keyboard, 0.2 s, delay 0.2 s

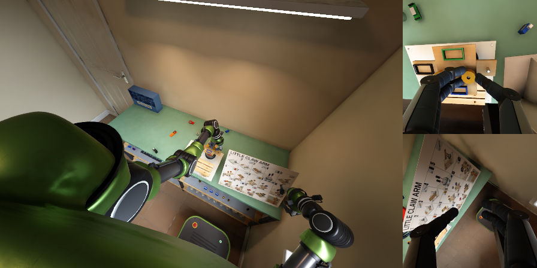R 384 673 138, 13 97 22, 21 19 -96, 41, tips 0 -30 145, 12 28 147, -12 29 147. L 101 880 542, -8 99 6, 81 10 -58, 15, tips 0 16 145, 12 -15 146, -12 -16 147. Base. Camera 1824, 0 79 61, 100 0 0

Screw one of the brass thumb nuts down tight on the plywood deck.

L> a2 r1 e20 x14
